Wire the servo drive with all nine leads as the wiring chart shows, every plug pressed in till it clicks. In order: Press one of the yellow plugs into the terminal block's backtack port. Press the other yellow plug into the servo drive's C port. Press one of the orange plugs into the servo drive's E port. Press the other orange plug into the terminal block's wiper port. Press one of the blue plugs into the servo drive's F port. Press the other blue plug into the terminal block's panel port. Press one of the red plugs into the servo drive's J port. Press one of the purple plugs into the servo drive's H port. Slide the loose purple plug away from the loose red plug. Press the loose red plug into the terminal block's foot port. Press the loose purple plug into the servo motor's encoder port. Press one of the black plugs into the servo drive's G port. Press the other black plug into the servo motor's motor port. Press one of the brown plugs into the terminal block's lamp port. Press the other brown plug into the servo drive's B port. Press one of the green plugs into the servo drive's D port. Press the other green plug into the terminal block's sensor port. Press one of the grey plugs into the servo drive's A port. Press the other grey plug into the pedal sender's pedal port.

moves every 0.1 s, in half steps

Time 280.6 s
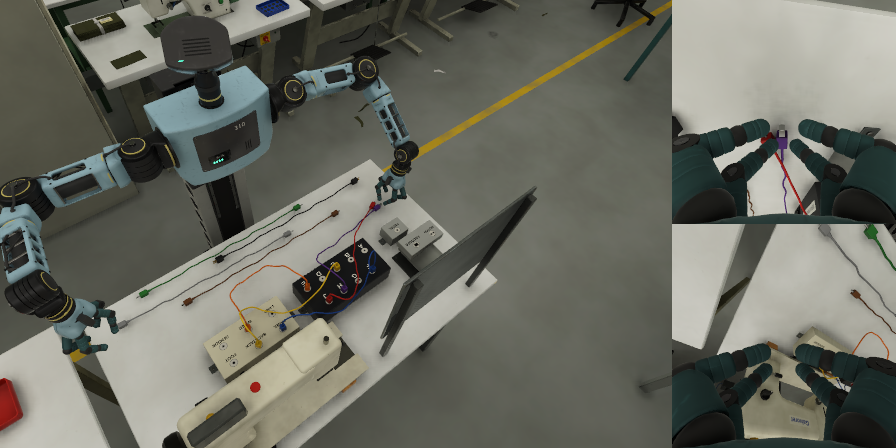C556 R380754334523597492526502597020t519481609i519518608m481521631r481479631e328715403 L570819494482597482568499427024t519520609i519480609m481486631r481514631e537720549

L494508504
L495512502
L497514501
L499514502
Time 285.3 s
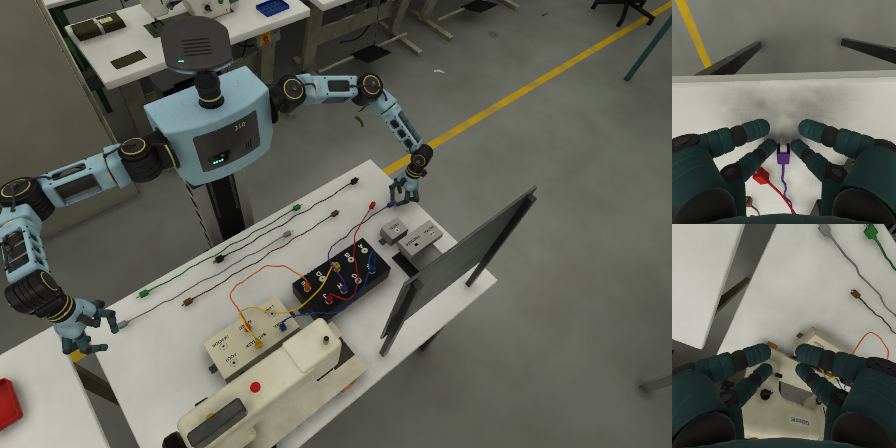C556 R380754334523597492526502597020t519481609i519518608m481521631r481479631e328715403 L584824498480597485557499418024t519520609i519480609m481483631r481516631e541728539

Lm500495500r500505500
Lm500498500
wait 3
L501486503
L502468505
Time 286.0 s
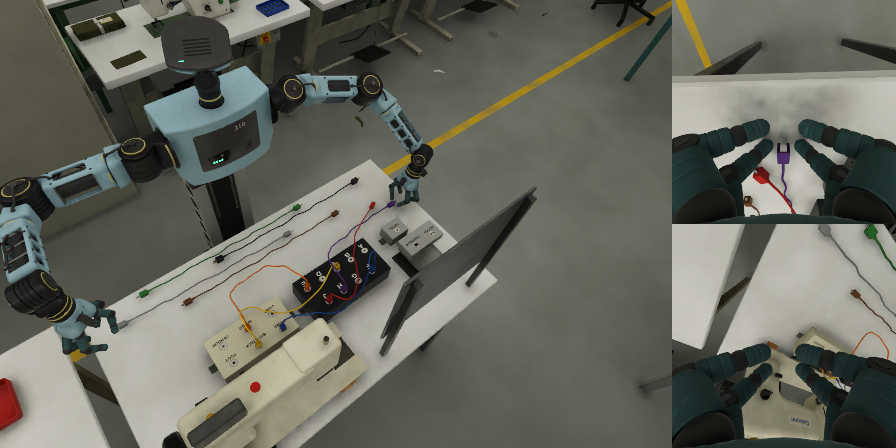C556 R380754334523597492526502597020t519481609i519518608m481521631r481479631e328715403 L584824498480597485557499418024t519520609i519480609m481480631r481520631e541728539

L503446508
L503426508
L501408507505500494500
L498394504511500485500
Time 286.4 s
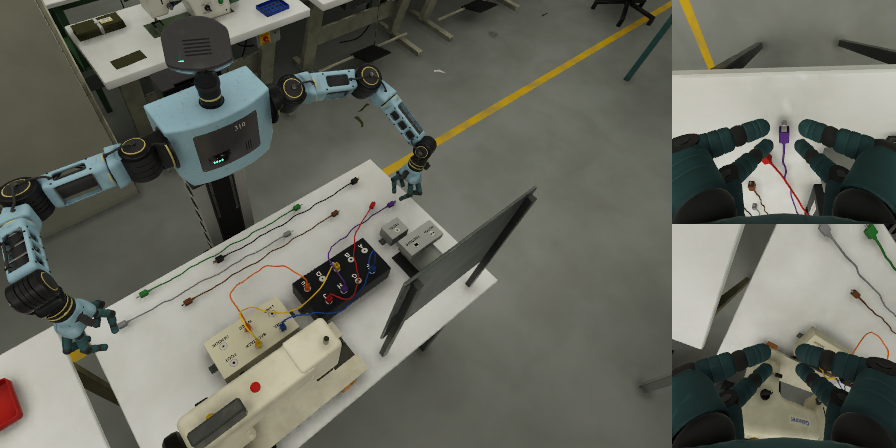C556 R380754334523597492526502597020t519481609i519518608m481521631r481479631e328715403 L585813499482597485557498418024t519520609i519480609m481480631r481520631e539723544

L496384503516500479500
L496382503517500477500
L496380503517500477500
L496380505517500477500
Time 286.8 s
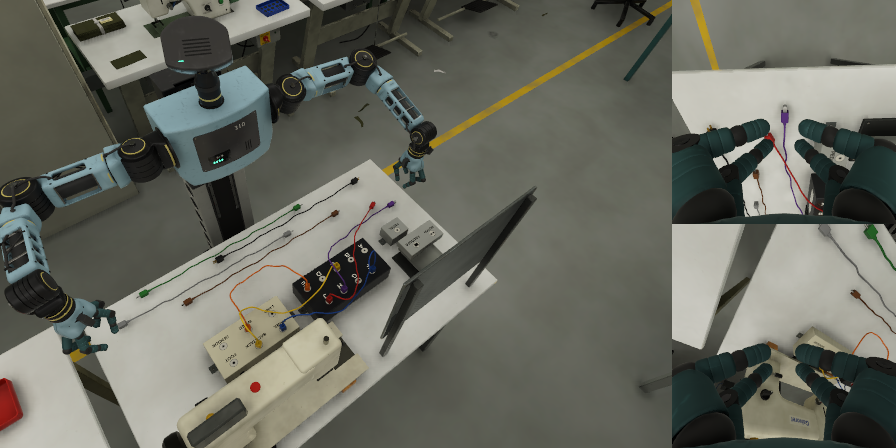C556 R380754334523597492526502597020t519481609i519518608m481521631r481479631e328715403 L585794500494600494557498418024t519520609i519480609m481480631r481520631e535716552

L494378504520500476500
L494380504520500476500
L495388502517500477500
L495400502516500481500
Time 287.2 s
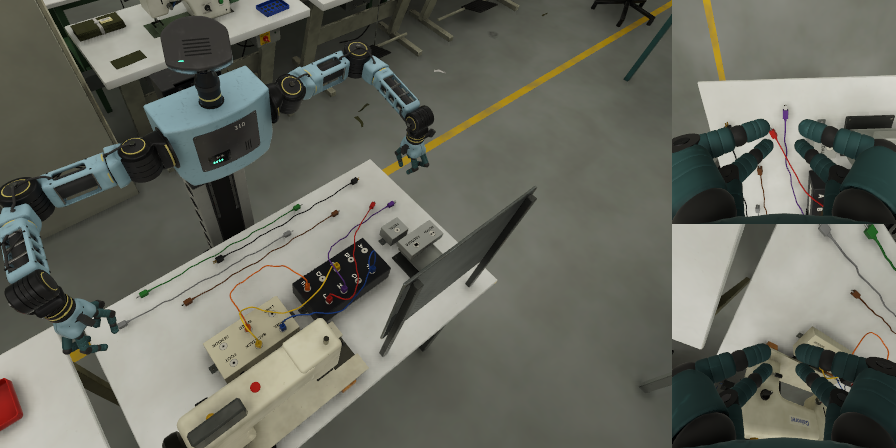C556 R380754334523597492526502597020t519481609i519518608m481521631r481479631e328715403 L584774500509600504557499418024t519520609i519480609m481480631r481520631e532712557

L496418500514500484500
L497438501510500487500
L497462501
L499482502504500497500
